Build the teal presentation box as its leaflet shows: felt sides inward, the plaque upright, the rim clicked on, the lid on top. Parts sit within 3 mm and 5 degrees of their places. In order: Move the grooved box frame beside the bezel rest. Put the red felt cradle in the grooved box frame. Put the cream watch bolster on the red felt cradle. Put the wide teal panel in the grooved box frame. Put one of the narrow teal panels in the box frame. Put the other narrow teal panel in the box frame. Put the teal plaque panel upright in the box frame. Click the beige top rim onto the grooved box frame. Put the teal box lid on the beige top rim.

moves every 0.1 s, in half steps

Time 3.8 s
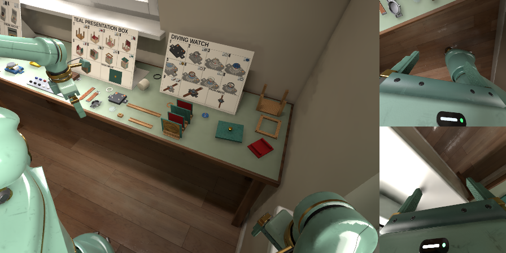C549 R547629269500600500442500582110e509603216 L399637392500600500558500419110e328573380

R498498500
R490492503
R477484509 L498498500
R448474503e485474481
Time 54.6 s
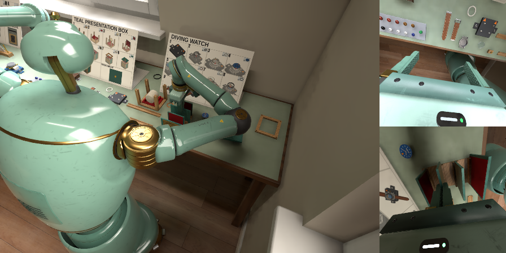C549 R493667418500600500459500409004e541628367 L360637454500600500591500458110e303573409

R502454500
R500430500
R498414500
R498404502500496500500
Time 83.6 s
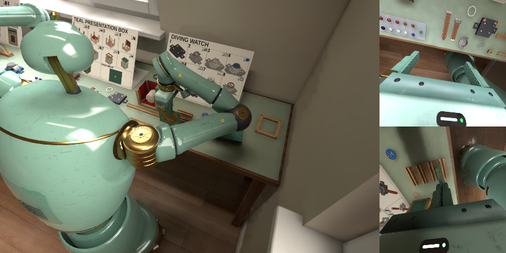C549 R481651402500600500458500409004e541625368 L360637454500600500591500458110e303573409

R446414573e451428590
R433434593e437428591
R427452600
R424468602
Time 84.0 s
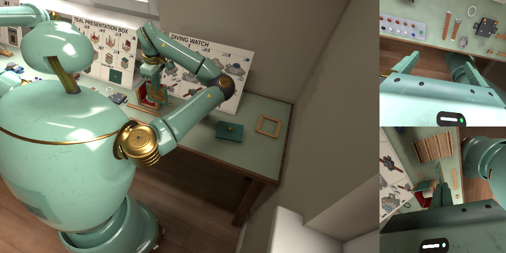C549 R467637421500600498459499409004e527610387 L360637454500600500591500458110e303573409

R427480600
R437492587
R448502571504500500500
R461512552
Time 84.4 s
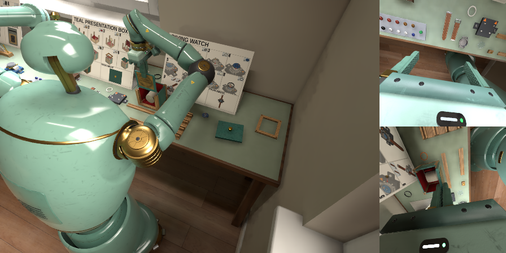C549 R454636438500600499459499409004e512605400 L360637454500600500591500458110e303573409

R474520537
R487524519
R496520506
hold
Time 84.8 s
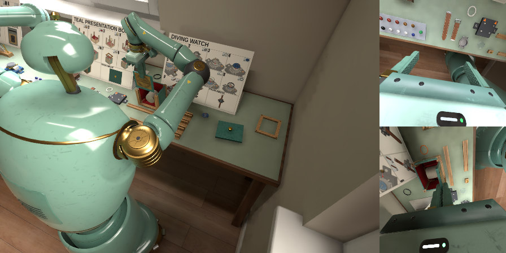C549 R452641442500600500458500409004e508607403 L360637454500600500591500458110e303573409

hold
hold
R502510498
R502520498
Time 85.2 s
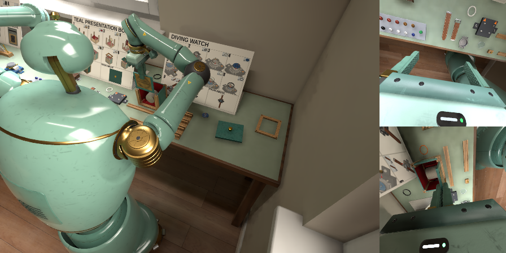C549 R452642442500600500459500409004e508608403 L360637454500600500591500458110e303573409

R502520498
R502516498
R502512498
R500510500
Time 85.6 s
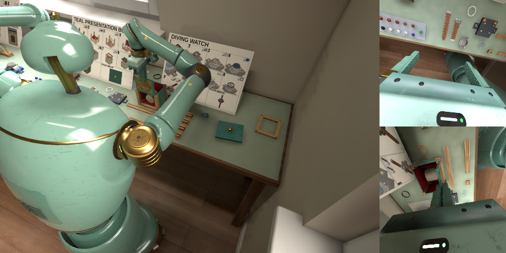C549 R452646442500600500458500409004e509611403 L360637454500600500591500458110e303573409

hold
hold
hold
R500508498
R500522498
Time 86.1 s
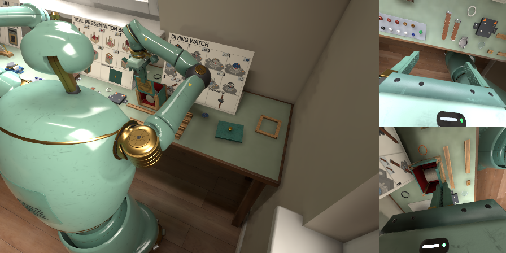C549 R452647442500600500459500409004e509612403 L360637454500600500591500458110e303573409

R500536500
R500542500
R500546500
R500548498
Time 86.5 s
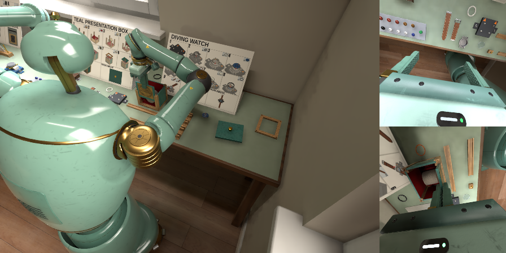C549 R452654442500600500459500409004e510618404 L360637454500600500591500458110e303573409

R500548498
R500544498
R500534498
R500524498
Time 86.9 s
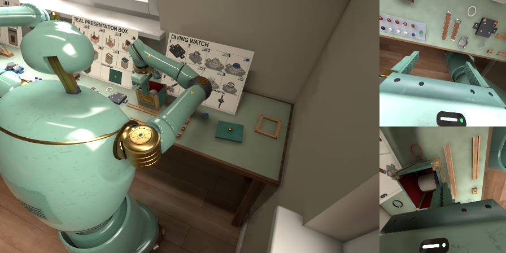C549 R452665442500600500458500409004e511625403 L360637454500600500591500458110e303573409

R500514498
hold
hold
R500500500500500500514
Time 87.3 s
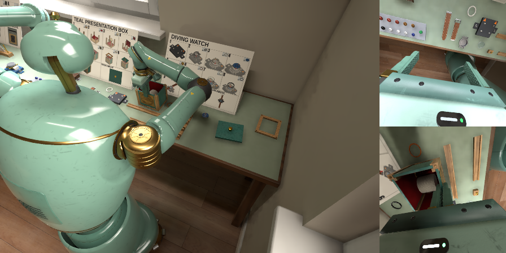C549 R452667442500600500459500409004e511626403 L360637454500600500591500458110e303573409

hold
hold
hold
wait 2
R500482498
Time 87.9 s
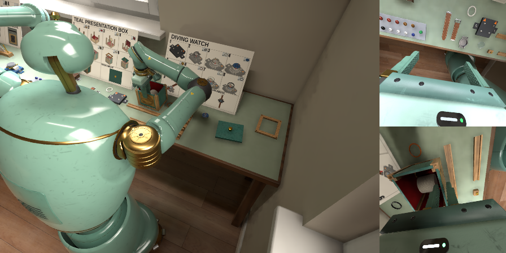C549 R452667442500600500459500409018e511626403 L360637454500600500591500458110e303573409

R504464496500500500504
R528452492500496500500
R561452485500488500514e542472468
R593466479500476500500
